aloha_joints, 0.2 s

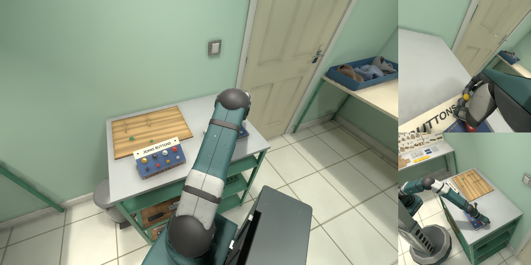R joints 82 55 80 6 19, 179 -693 17, 20 -3 -98, -13 -99 0, 3, tips 20 33 107, 19 57 107, 7 45 63. Torso joints 655. Base. Head -60 46. Camera -18 102 748, 35 -60 -72, -87 -50 0
[1.437, 0.961, 1.393, 0.113, 0.336, 0.03, 0.020, 0.033, 0.107, 0.019, 0.057, 0.107, 0.007, 0.045, 0.063, 0.655, 0.000, 0.000, 0.000, -1.049, 0.800]

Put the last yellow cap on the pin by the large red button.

[1.441, 0.957, 1.396, 0.116, 0.339, 0.00, 0.019, 0.033, 0.106, 0.019, 0.057, 0.107, 0.007, 0.044, 0.063, 0.655, 0.000, 0.000, 0.000, -1.048, 0.800]
